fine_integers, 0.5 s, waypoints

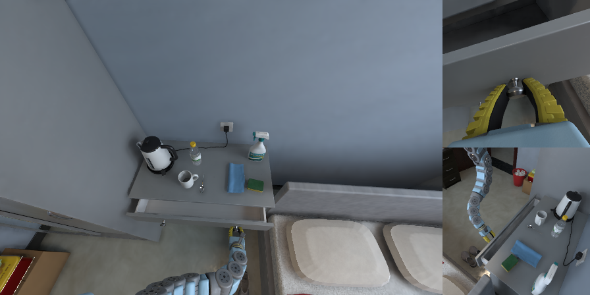R 412 147 708, 43 61 -66, 82 -57 0, 27. Base. Camera 258 63 1761, 30 50 -81, 86 -51 0
41245,14736,70793,-22758,-11834,-10199,2651,0,0,0

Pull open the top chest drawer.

35034,6124,70582,-22797,-11808,-10146,7,-1,0,1
